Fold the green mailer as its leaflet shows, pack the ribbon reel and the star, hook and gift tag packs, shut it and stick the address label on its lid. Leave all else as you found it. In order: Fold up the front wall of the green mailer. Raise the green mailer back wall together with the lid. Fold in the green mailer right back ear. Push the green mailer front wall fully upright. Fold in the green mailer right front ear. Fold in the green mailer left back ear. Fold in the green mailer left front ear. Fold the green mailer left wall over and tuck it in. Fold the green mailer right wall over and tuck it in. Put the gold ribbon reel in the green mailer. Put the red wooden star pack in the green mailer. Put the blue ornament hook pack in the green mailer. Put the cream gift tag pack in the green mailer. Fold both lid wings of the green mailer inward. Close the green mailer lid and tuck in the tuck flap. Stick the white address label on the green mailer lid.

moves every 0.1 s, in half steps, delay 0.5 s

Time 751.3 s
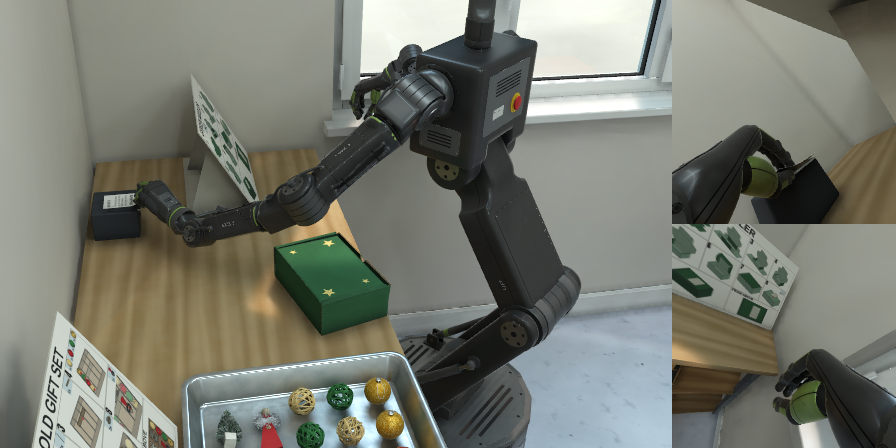C530 R526704764487599504405486528006t514536625i521557625m504558625r487558622l472560610e619694781 L389720661432547555537588470000t515460624i523448625m506447624r490457556l478458551e492685602

Lt500483493i498507497
Li499506497m499505498
Lt501482493
hold
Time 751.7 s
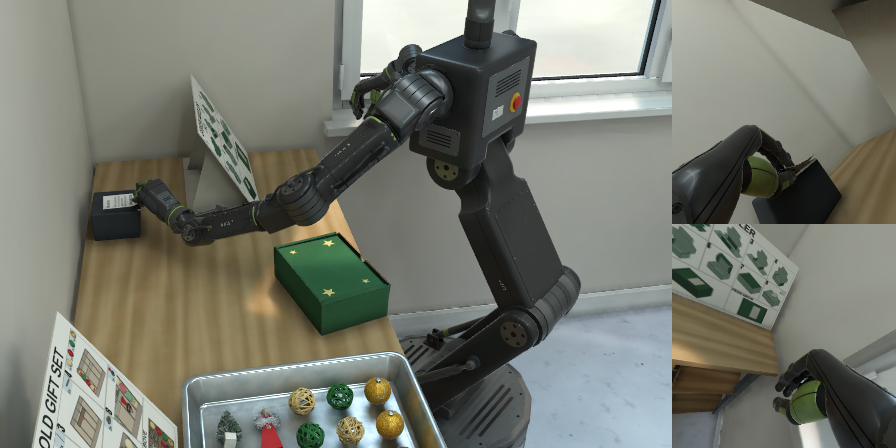C530 R526704764487599504405486528006t514536625i521557625m504558625r487558622l472560610e620694781 L389720661431547555537588471000t517461625i523449624m506449623r490457556l478458551e492685601

L503494501
L503492501
L503488501
L501486502
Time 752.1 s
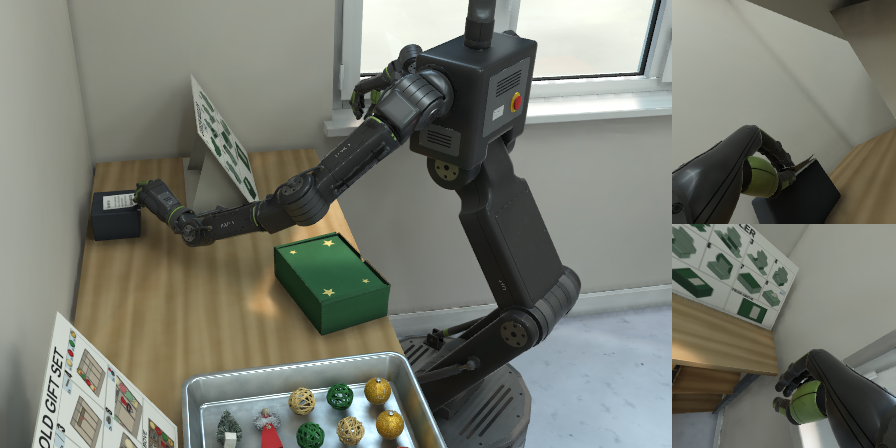C530 R526704764487599504405486528006t514536625i521557625m504558625r487558622l472560610e620694781 L389720661431547555536588471000t516461625i523450624m506449623r490457556l478458551e492685602

L498484501
L498482501
L498482501m500502498
L499482503t501480492
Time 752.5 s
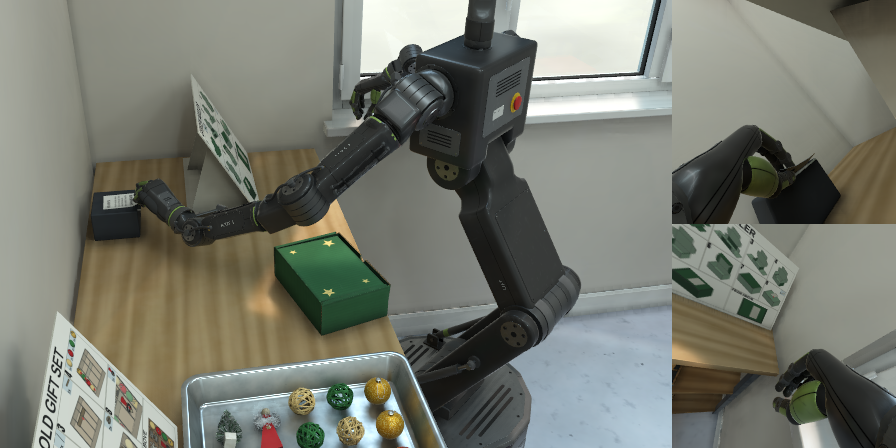C530 R526704764487599504405486528006t514536625i521557625m504558625r487558622l472560610e620694781 L389720661431547555537588470000t516461625i523450624m505450623r490457556l478458551e492685602

L499480503i499504499
L499480503i499503499
L504496500500500500500t501479492
hold
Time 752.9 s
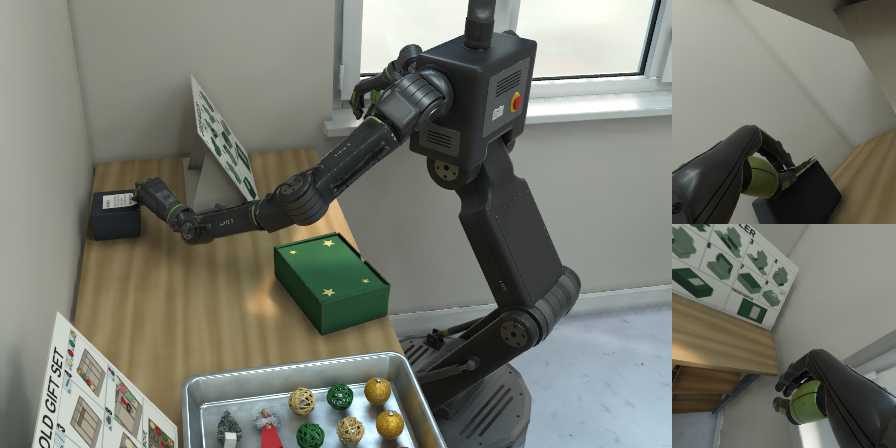C530 R526704764487599504405486528006t514536625i521557625m504558625r487558622l472560610e620694781 L389719661432548555537588470000t516462625i523451623m505451623r490457556l478458551e491685601

L507496501501500502500
hold
hold
hold
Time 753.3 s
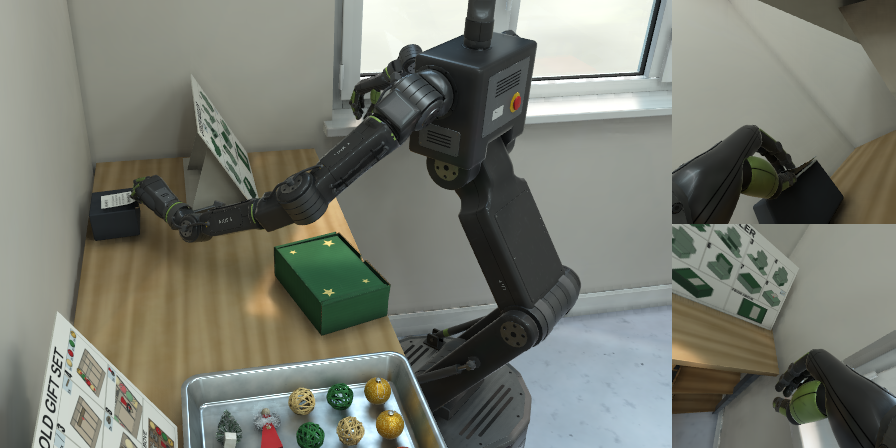C530 R526704764487599504405486528006t514536625i521557625m504558625r487558622l472560610e620694781 L388718661431548555537588470000t516463625i523452624m505451622r490457556l478458551e491684601

L504494500
L505498502501500502500
L507502501
L507502501
L511502499
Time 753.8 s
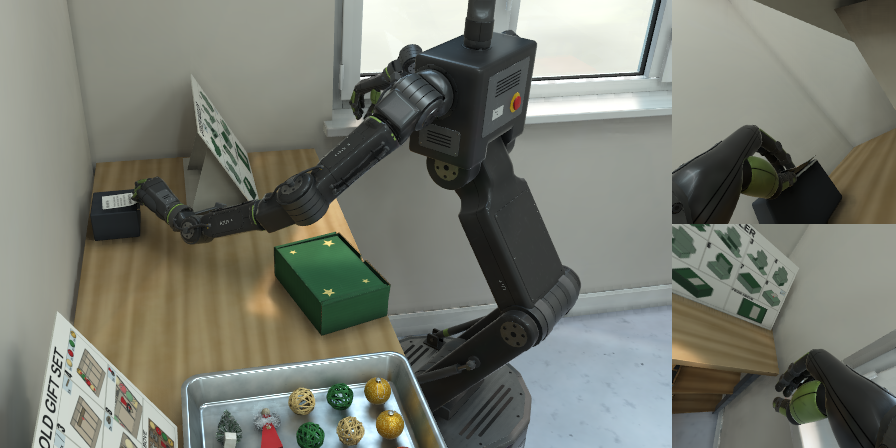C530 R526704764487599504405486528006t514536625i521557625m504558625r487558622l472560610e620694781 L389719661432548555537588470000t516463625i523451624m505451622r490457556l478458551e491685601

L514502497t501481493i499504498m500503499
L516500496i499505498
L516500496t501484494i498507497m500505498
L514494497
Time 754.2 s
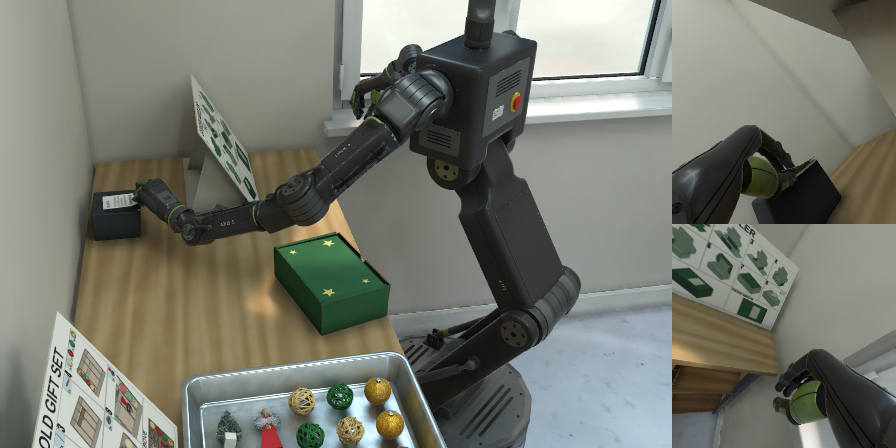C530 R526704764487599504405486528006t514536625i521557625m504558625r487558622l472560610e620694781 L389720661431547555537588471000t516462625i523451624m505450622r490457556l478458551e492685602

L513488498
L511484499
L509482500
L507486501
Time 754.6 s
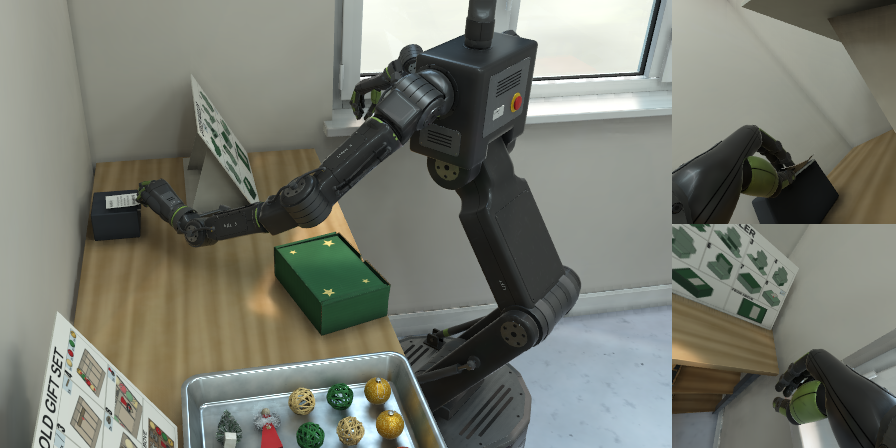C530 R527704764487599504405486528006t514536625i521557625m504558625r487558622l472560610e620694781 L391720661431547555536588471000t516460624i523449624m505449623r490457556l478458551e493686600

hold
hold
hold
L503486501
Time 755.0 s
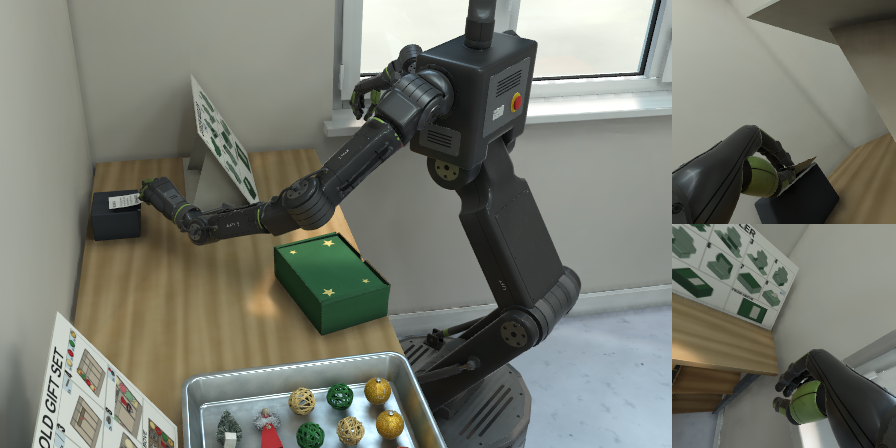C530 R526704764487599504405486528006t514536625i521557625m504558625r487558622l472560610e619694781 L393718660431547555537588471000t516460624i523449624m506450623r490457556l478458551e494685597

L504474500
L507462496500502500500
L509458496
L512454492
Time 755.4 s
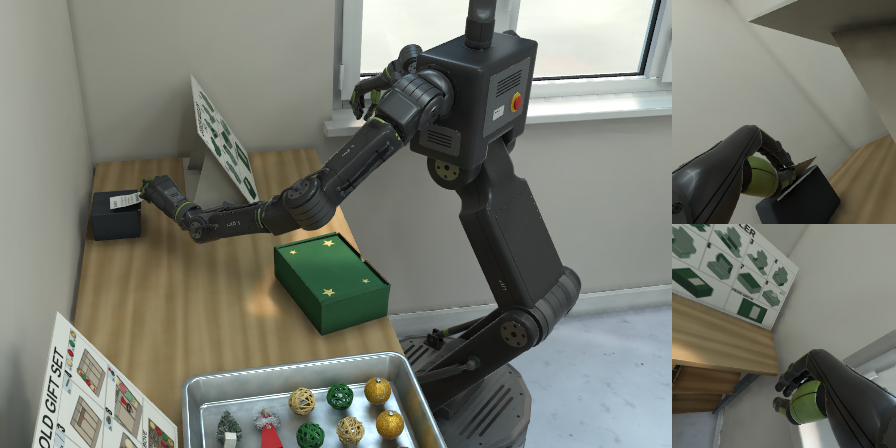C530 R526704764487599504405486528006t514536625i521557625m504558625r487558622l472560610e619694781 L394717660431547555537588471000t516460624i523449624m506450623r490457556l478458551e495684596

L515454490
L520460481501500502500
L523466475
L527472473
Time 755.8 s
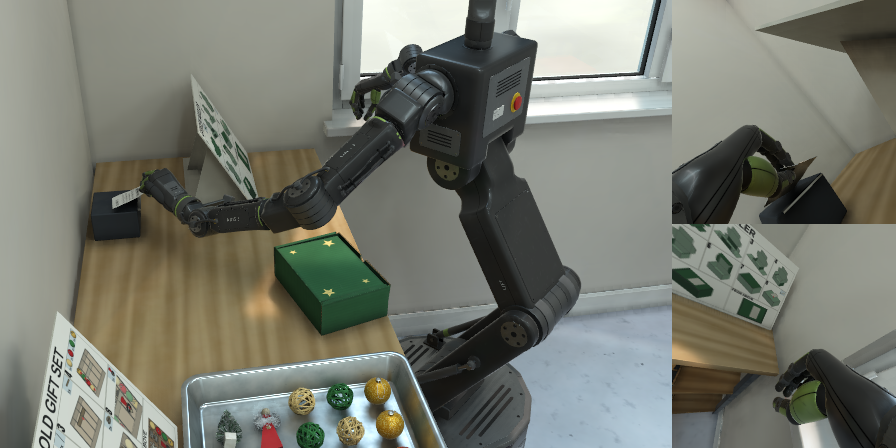C530 R526704764487599504405486528006t514536625i521557625m504558625r487558622l472560610e619694781 L394711660432547556537588470000t516460624i523449624m506450623r490457556l478458551e495682593

L529476472
L532482470e512458467
L534486469
L535488471t501485495i499508497m500506497
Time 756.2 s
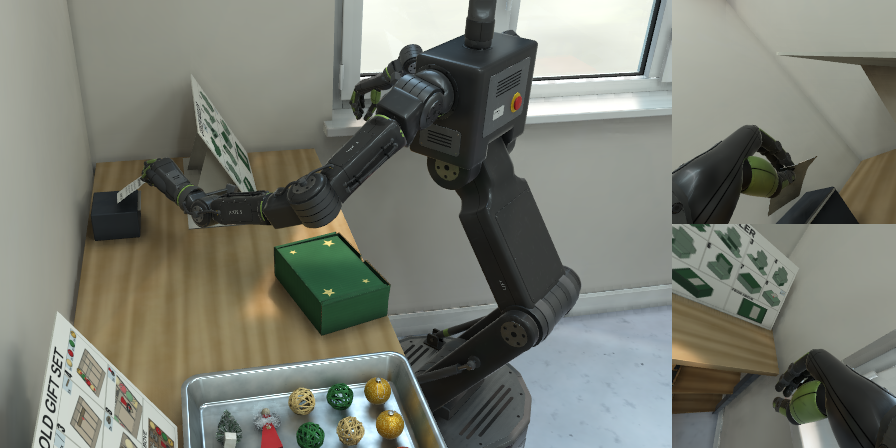C530 R526704764487599504405486528006t514536625i521557625m504558625r487558622l472560610e619694781 L397703657432547556536588471000t516460624i523449624m506450623r490457556l478458551e497677586

L537490470
L537494470
L536496473500502500500
L529496478e482432500
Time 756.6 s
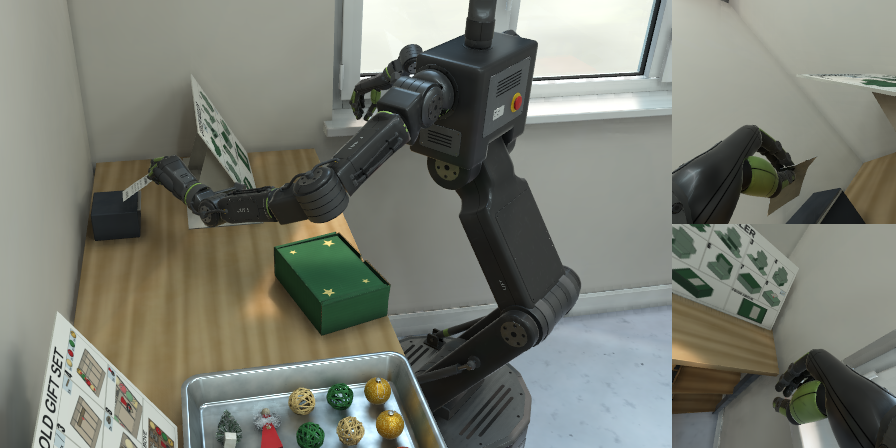C530 R526704764487599504405486528006t514536625i521557625m504558625r487558622l472560610e619694781 L403699650431547556536588471000t516460624i523449624m506450623r490457556l478458551e501670578

L521498485
L512498492
hold
hold
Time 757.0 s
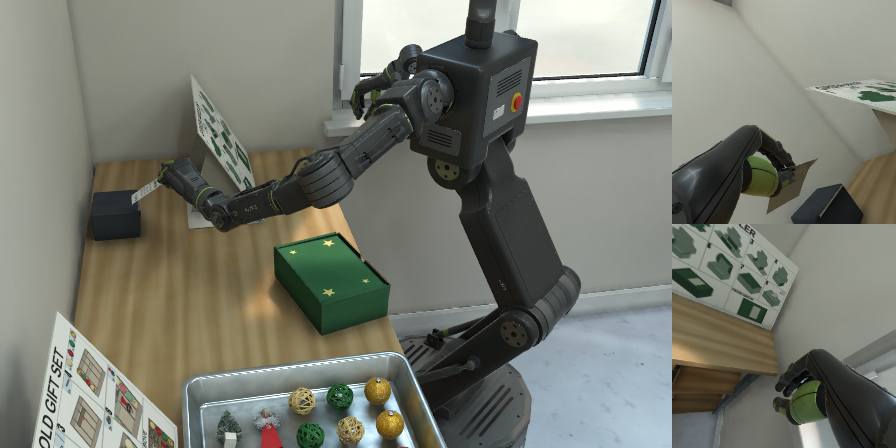C530 R527704764487599504405486528006t514536625i521557625m504558625r487558622l472560610e620694781 L410698644431547556536589471000t516460625i524450624m506450623r490457556l478458551e503659573

hold
B498501504
Lt502484494 B494503514
B488505528
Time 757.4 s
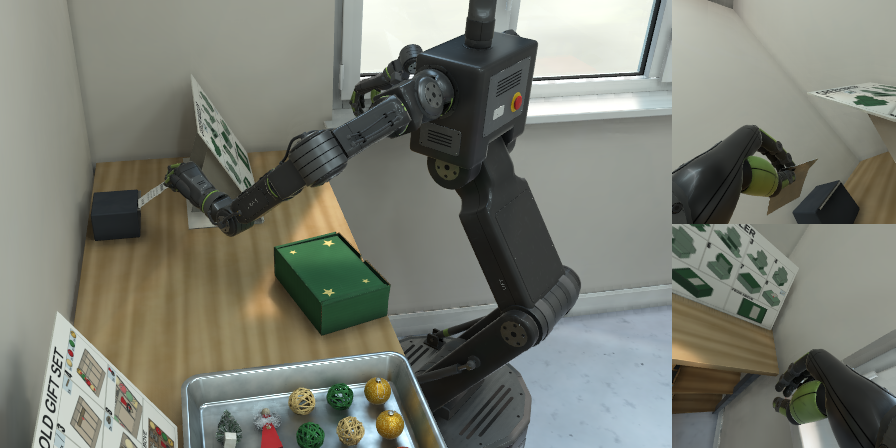C530 R526704764487599504405486528006t514536625i521557625m504558625r487558622l472560610e620694781 L414698641432547557536588470000t516460625i524450624m506450623r490457556l478458551e499648573

L506496495 B482507542
B476509554
B471511564
B469512569
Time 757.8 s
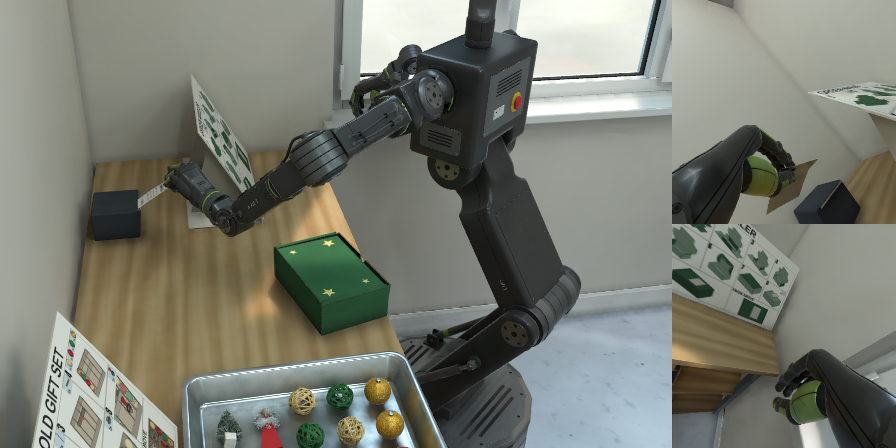C530 R526704764487599504405486527006t514536625i521557625m504558625r487558622l472560610e619694781 L414698639431547556536588471000t516460625i524450624m506450623r490457556l478458551e500647573

B468512572
B469512571
B471511567
B473510561
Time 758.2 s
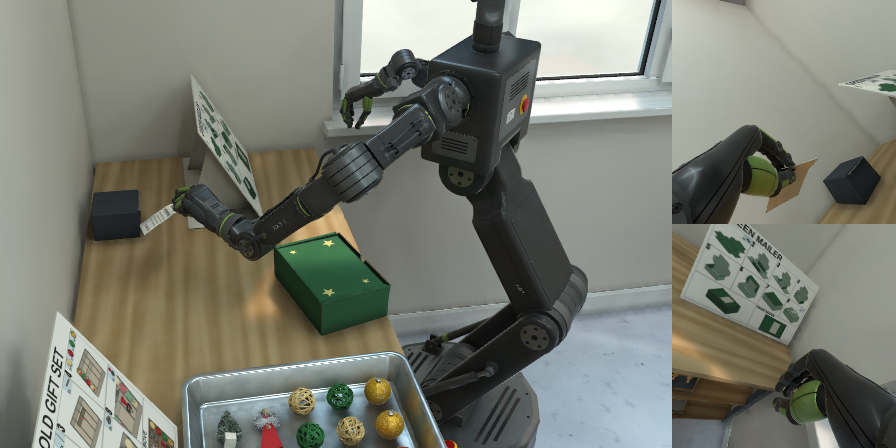C530 R520704749487599503402486516006t514536625i521557625m504558625r487558622l472560610e611694777 L423698613426547548539588475000t517460625i524450624m506450623r490457556l478458551e516646556

B478508550
B484507538
B490504523
B496502509
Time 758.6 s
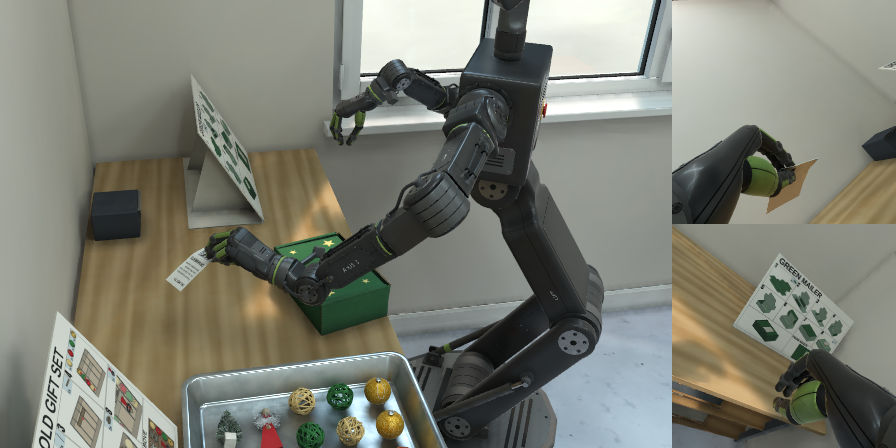C530 R513704716486599500401486492006t514536625i521557625m504558625r487558622l472560610e596694766 L452698560416547529544588485000t517460625i524450624m506450623r490457556l478458551e550647531

Lt503485494i497508496m499506496
hold
hold
hold
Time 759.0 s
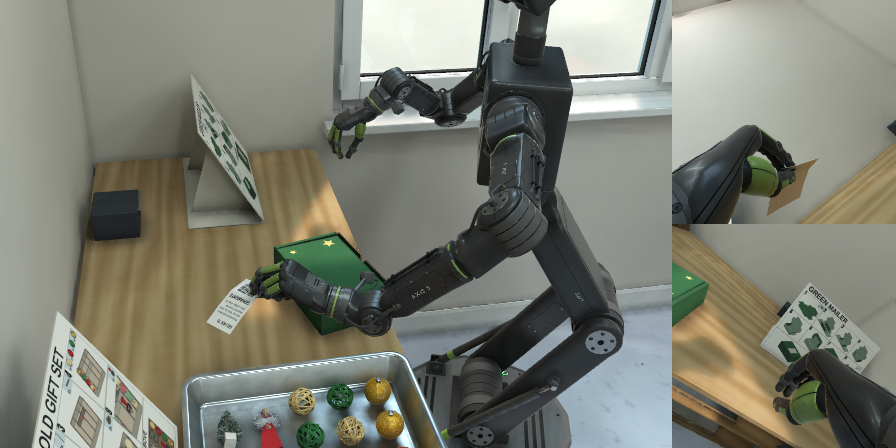C530 R513703697486599498403486479006t515536625i521557625m504558625r487558622l472560610e587694757 L474697534413546517545589491000t517460625i524450624m506450623r490457556l478458551e578647517

hold
hold
hold
R500498500 L502496504
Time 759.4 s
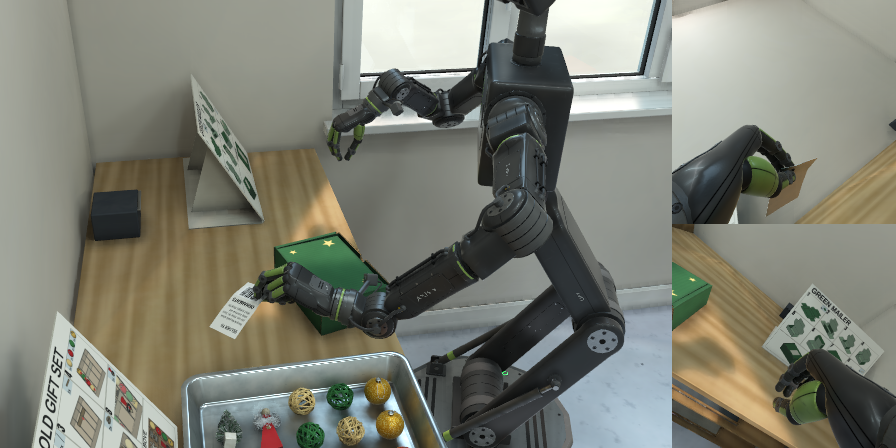C530 R512704696487599497403486478006t514536625i521557625m504558625r487558622l472560610e586694756 L474698534413547516546588491000t517461625i522450624m506451622r490457556l478458551e581647516

R498500492498496501500 L508496512
R493500481496492502500 L514496520500502500500
R487500466495488503500 L520496530500504500500
R481500454493486504500 L524496539500504500500
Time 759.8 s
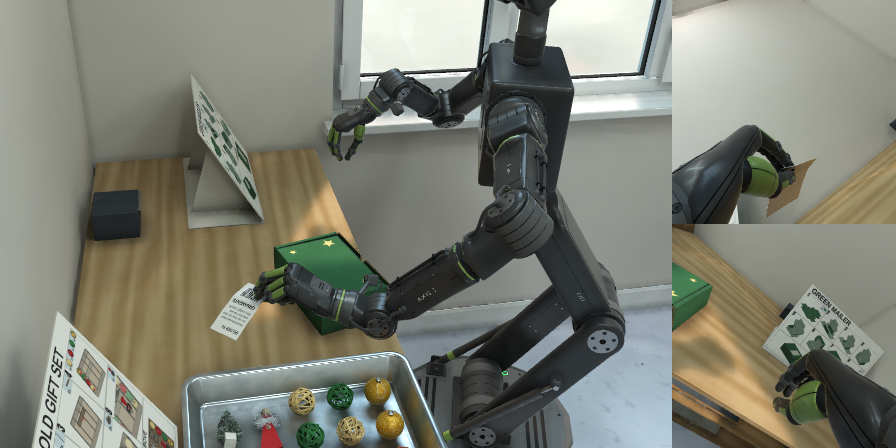C530 R513704696486599497403486478006t515536625i521557625m504558625r487558622l472560610e586694756 L475698533413547516546588492000t517461625i522450624m506451622r490457556l478458551e581647516

R479500450491484504500 L529498544500504500500
R479500450491484504500 L530496546500504500500
R480500452491484504500 L528494546498506501500
R481502454493484504500 L527496545498506501500
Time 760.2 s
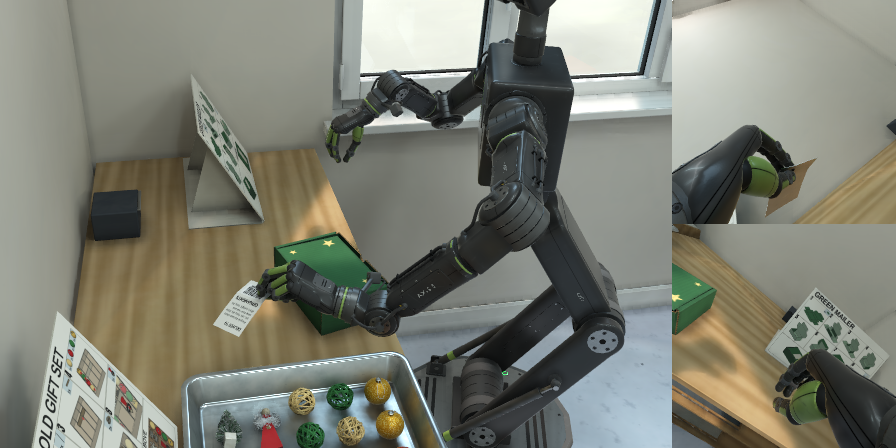C530 R511704693486599495404485474006t514536625i521557625m504558625r487558622l472560610e585695755 L476698536413547517546588491000t517461625i522450624m506451622r490457556l478458551e580644516

R480502452493484504500 L527496545500506500500
R479500450491484504500 L527494545t502485495m500505498
R478498453491484504500 L530496546500504500500
R478500453491484504500 L528494546500506500500e493492504
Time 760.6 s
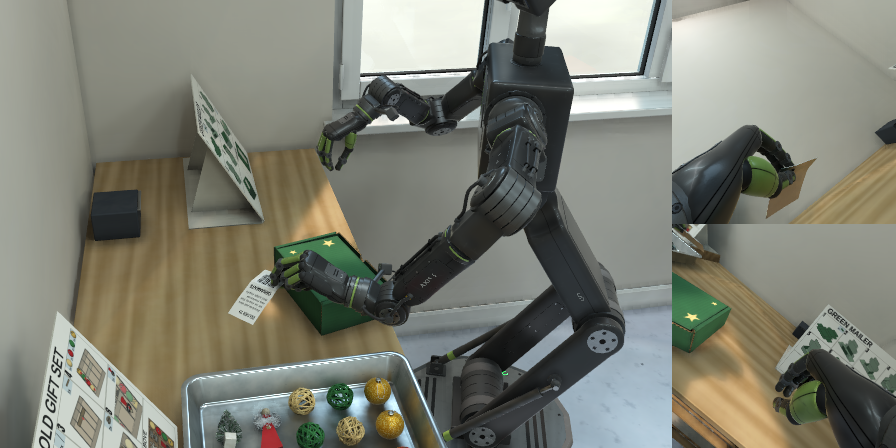C530 R506704681485598488409481464006t515536625i521557625m504558625r487558622l472560610e580697749 L482697545414547520546588490000t517461625i522450624m506451622r490457556l478458551e576637517

R478500453492484506500 L526492547500506500500
R478500453491484504500 L525494546500506500500
R478498453491484504500 L527494545
R478502453491484504500 L527498545500504500500
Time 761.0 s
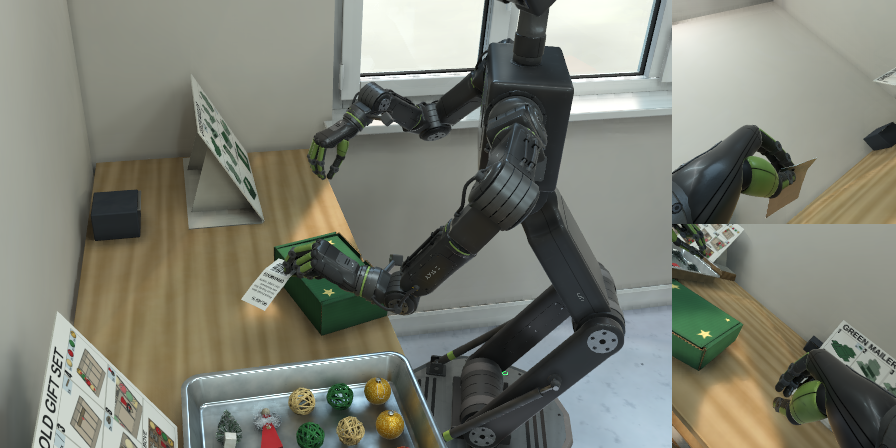C530 R501705670484597480414477454006t515536625i521557625m504558625r487558622l472560610e575699743 L488697555414547522545588488000t517461625i522450624m506451622r490457556l478458551e574635518

R480502452491484504500 L527498545500506500500
R480500452491484504500 L527496545500506500500
R478500453493484504500 L530494546500506500500
R477500454493484504500 L530494546
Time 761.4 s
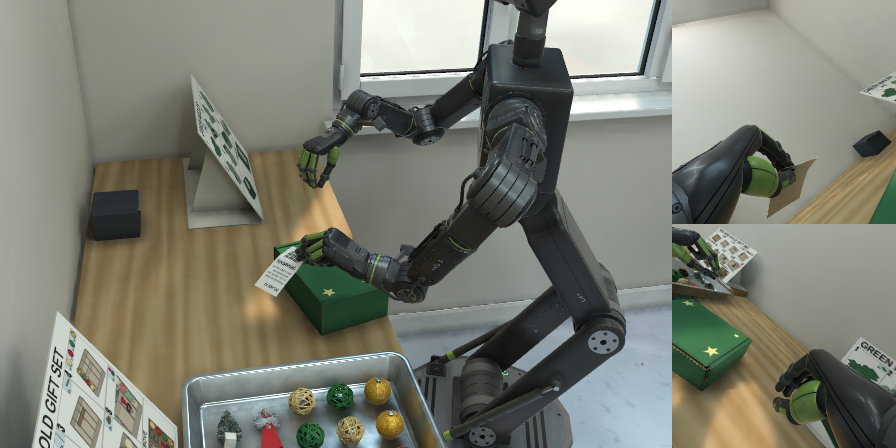C530 R496705659484595473421471446006t514536625i521557625m504558625r487558622l472560610e569700738 L493696565415547526545588486000t517461625i522450624m506451622r490457556l478458551e574634518

R478498453491484504500 L529494544500504500500m499506497
R480500452491484504500 L526496543500506500500
R480500452492484506500 L527496545500506500500
R478500453491484504500 L527496545501506502500
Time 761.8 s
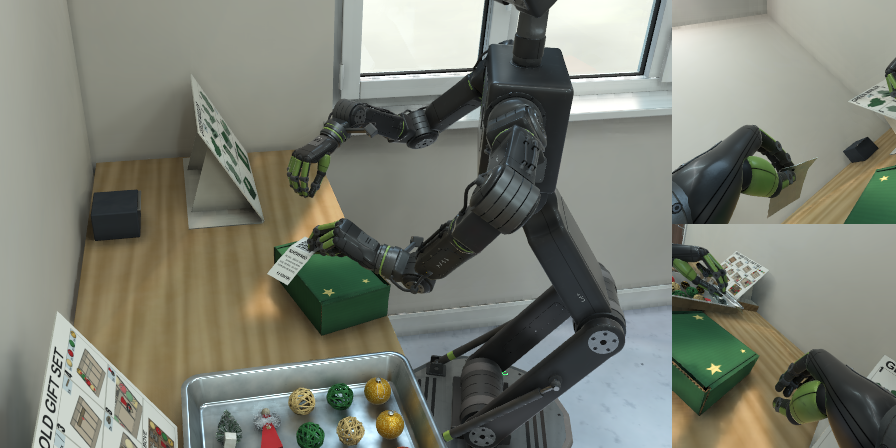C530 R491706648485593465429466438006t514536625i521557625m504558625r487558622l472560610e564699731 L498696574416547528545588485000t517461625i522450624m506451622r490457556l478458551e575637518

R478500453491484504500 L528496546e533544495
R479500454493486504500 L526496543500504500500
R483500462493488504500 L521496537500504500500e526534498
R488502472495490503500 L515496526500504500500
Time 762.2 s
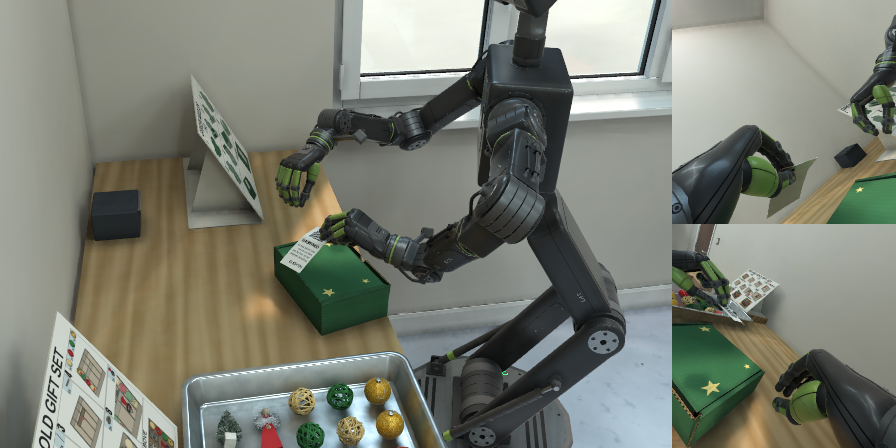C530 R486706637488590458438460432006t514536625i521557625m504558625r487558622l472560610e559697724 L504696584418547531544588483000t517461625i522450624m506451622r490457556l478458551e577641517

R495500487 L510496515
hold
hold
hold
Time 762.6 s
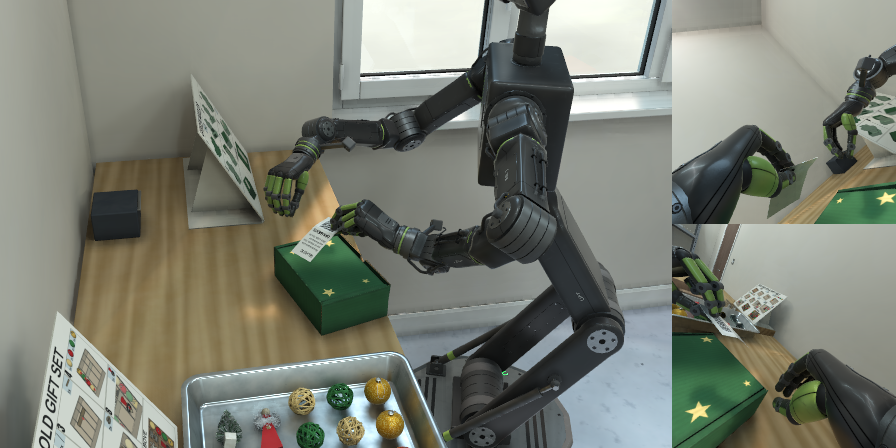C530 R481707626491587452448455428006t514536625i521557625m504558625r487558622l472560610e554694715 L509695593418547533543588482000t517461625i522450624m506451622r490457556l478458551e583649516

hold
hold
R502498504
L503500501t501485495
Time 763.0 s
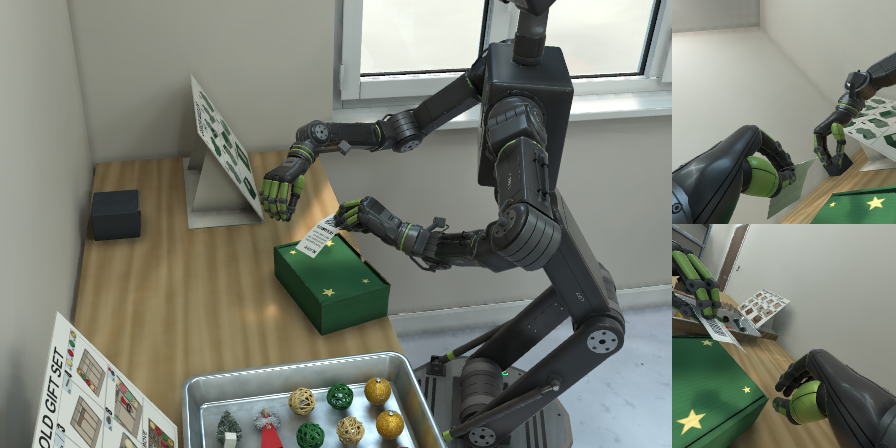C530 R479707623492586450450453427006t514536625i521557625m504558625r487558622l472560610e552693711 L511695595419547535543588482000t517461625i522450624m506451622r490457556l478458551e586653516

R502496504
hold
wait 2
L501502502502502499500
L502508504506502499500
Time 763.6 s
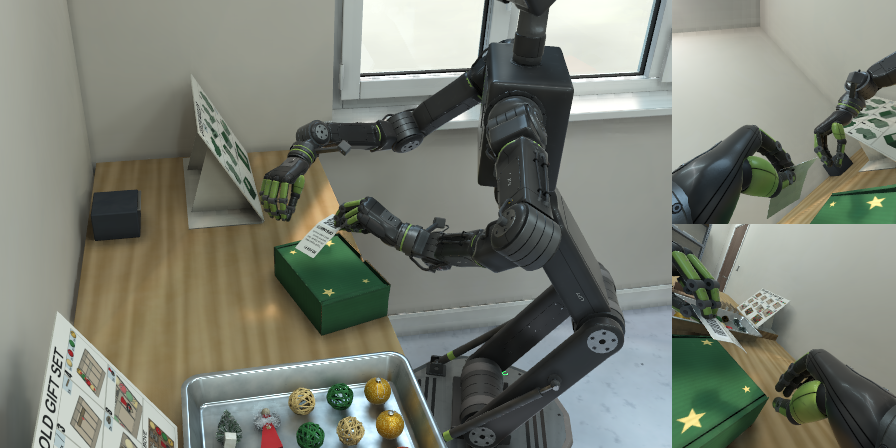C530 R479707623491586450450453427006t514536625i521557625m504558625r487558622l472560610e552693711 L511695595419547535543588482000t517461625i522450624m506451622r490457556l478458551e586653516

L500512504511504499500e521530503
L500514504513506498500
L500516504512506496500
L498518505512504496500
L498518505513504498500
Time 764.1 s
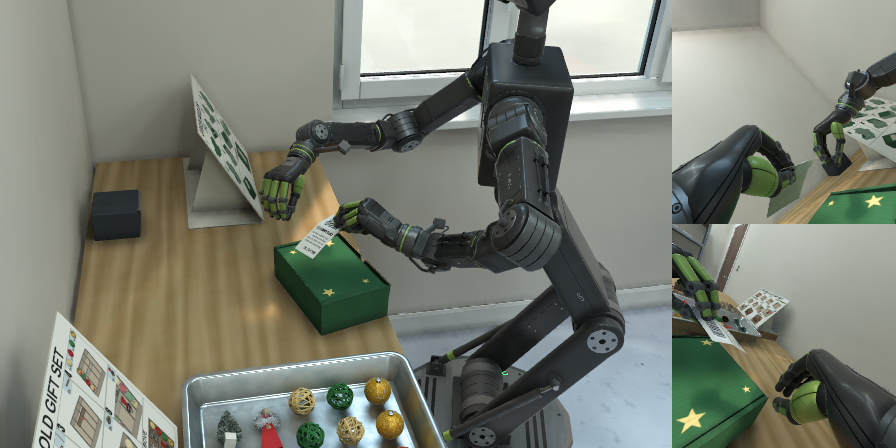C530 R479707623491586450450453427006t514536625i521557625m504558625r487558622l472560610e552693711 L511696595419547536544588482000t517461625i522450624m506451622r490457556l478458551e586653516

L498516505513506498500
L498514505510506497500
L498508505508502498500
L501504502504500498500
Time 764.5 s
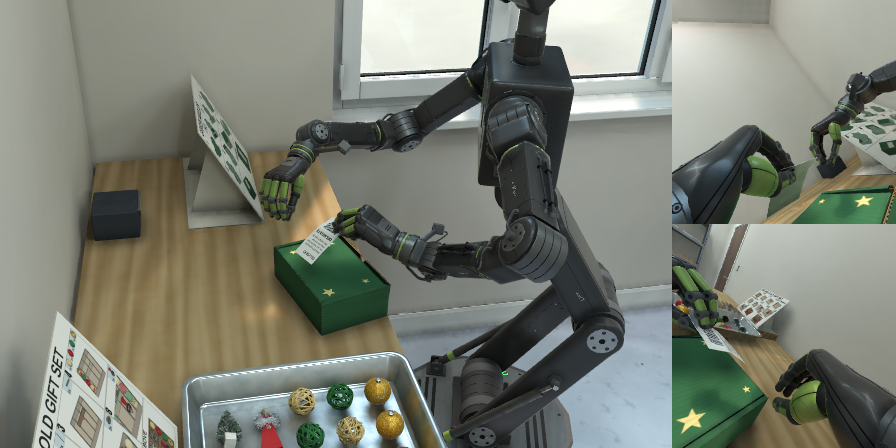C530 R479707623491586450450453427006t514536625i521557625m504558625r487558622l472560610e552692711 L510700596422545543545589489000t517461625i522450624m506451622r490457556l478458551e590659517

hold
hold
hold
hold
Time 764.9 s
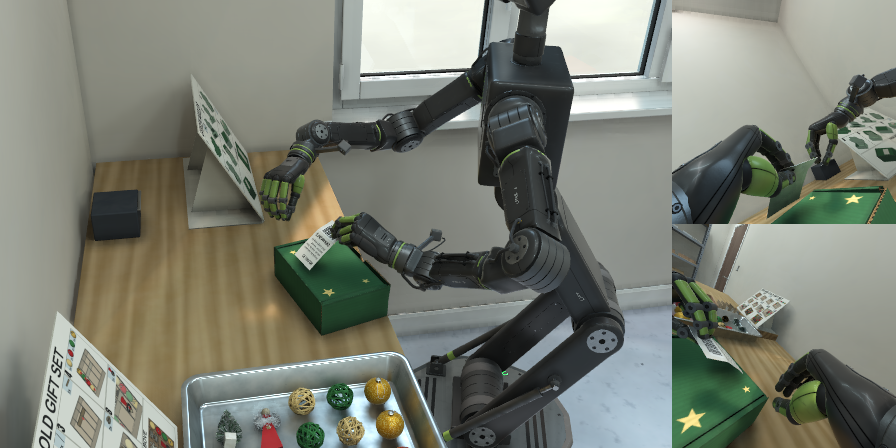C530 R479707623491586450450453427006t514536625i521557625m504558625r487558622l472560610e552692711 L509703597424542549546589495000t517461625i522450624m506451622r490457556l478458551e592666519

hold
L502496504
hold
Lt500485494i499507497m499506496
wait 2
R504498498503500501500 L503502501m500505497
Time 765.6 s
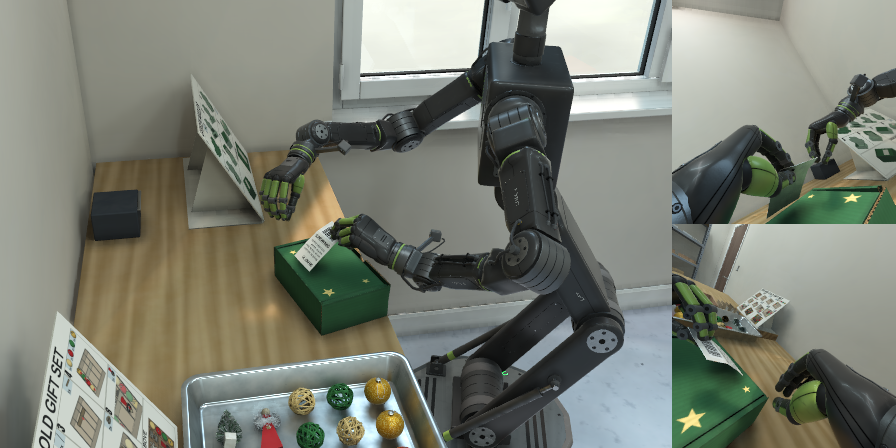C530 R479707623491586450450453427006t514536625i521557625m504558625r487558622l472560610e552692711 L509704597424542550546588495000t517461625i522450624m506451622r490457556l478458551e593667519

R505500493506502499500 L503506501
R510500484510502497500 L503510501
R512498479513502498500 L503510501500502500500
R512498479513502498500 L505510502
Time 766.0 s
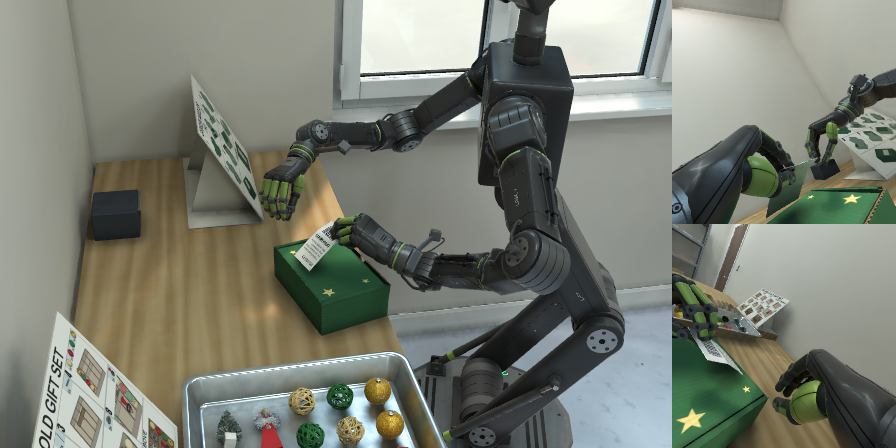C530 R479707623491586450450453427006t514536625i521557625m504558625r487558622l472560610e552692711 L509704597424542550546588495000t516461625i523450624m505451622r490457556l478458551e593667519

R512500480513502498500 L506508504
R512500480513502500500e486484489 L507508505
R514502479515502499500 L507506505
R512502480514504497500e482476487 L509506504
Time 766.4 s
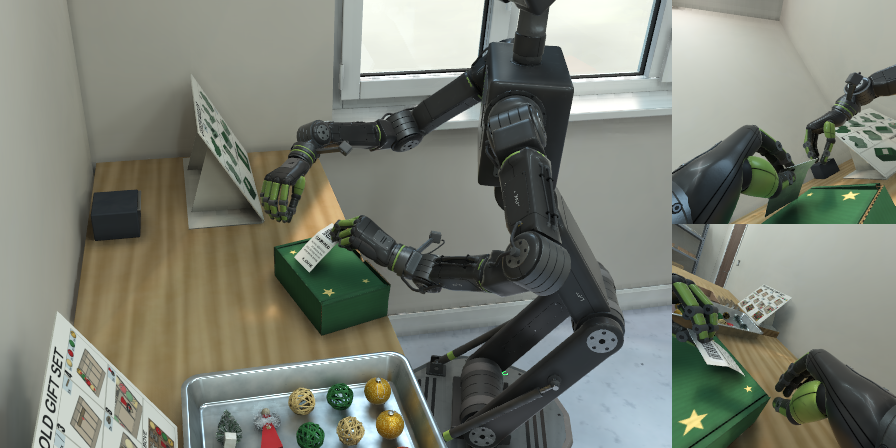C530 R480708622492588454449457426006t514536625i521557625m504558625r487558622l472560610e551691710 L509705597424542550546588495000t516461625i523450624m505451622r490457556l478458551e593668519

R512500479513504498500 L509506504
R510498479513502498500e481474485 L509508504
R512500479513502498500 L507508505
R512498480513502498500e483472479 L506508504
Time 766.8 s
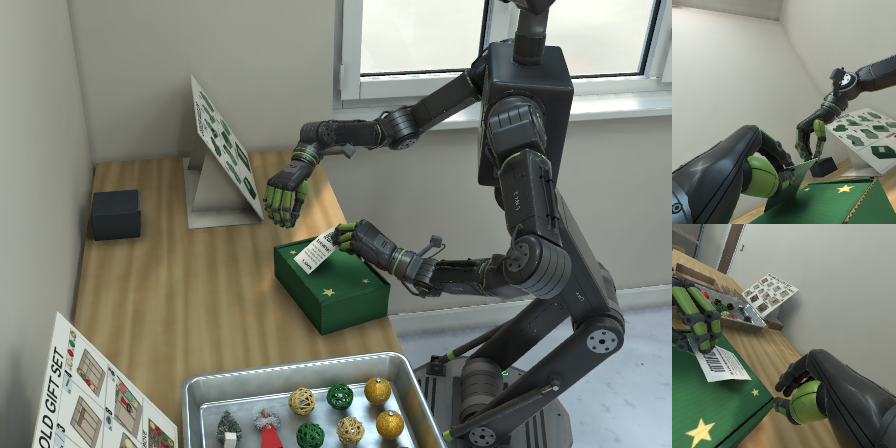C530 R482708618492592462448464423006t514536625i521557625m504558625r487558622l472560610e549689707 L510707598425542550546588495000t516461625i523450624m505451622r490457556l478458551e594670520

R514500479513502498500 L505506502
R512502480514502497500e484470477 L505506502
R512502480515504499500 L504508504
R513498478513504500500e487470473 L504510504
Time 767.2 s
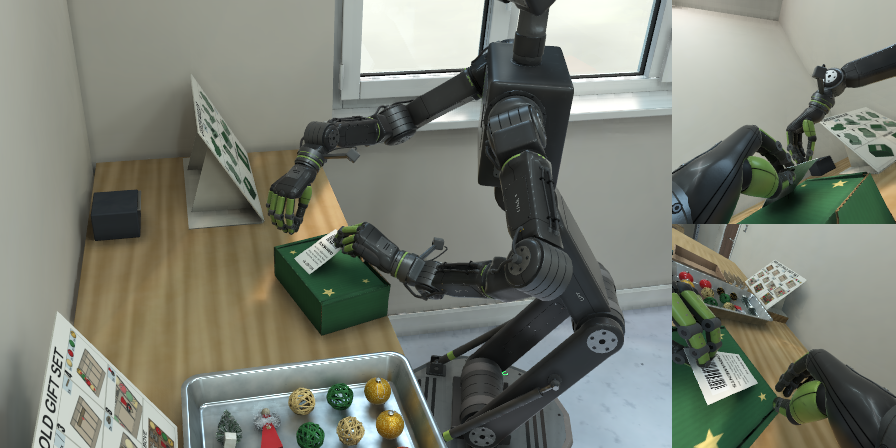C530 R484709613493596472445473421006t514536625i521557625m504558625r487558622l472560610e545684704 L511709598425542550546588495000t516461625i523450624m505451622r490457556l478458551e595672521

R512500480513502498500 L504510503
R509500487511502499500e490472476 L504510503
R507500492508502498500 L504508503
R504498496
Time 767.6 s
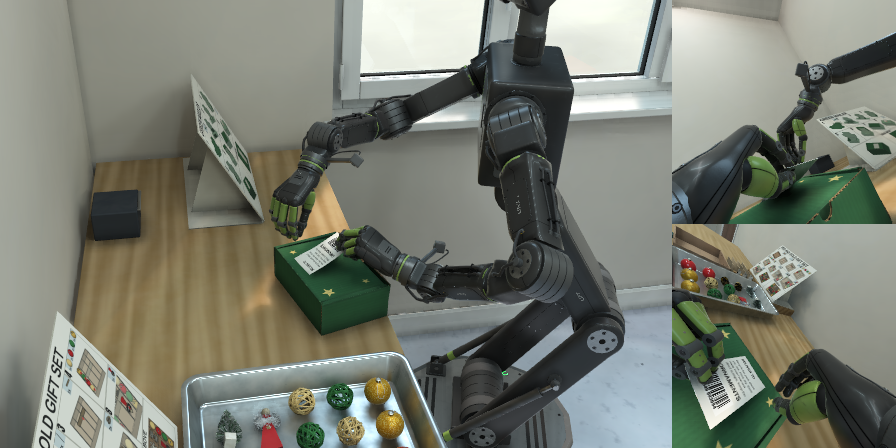C530 R487710608495598483443483419006t514536625i521557625m504558625r487558622l472560610e542679700 L512712599425542550546588495000t516461625i523450624m505451622r490457556l478458551e596673521

hold
hold
hold
R503498501e497492499
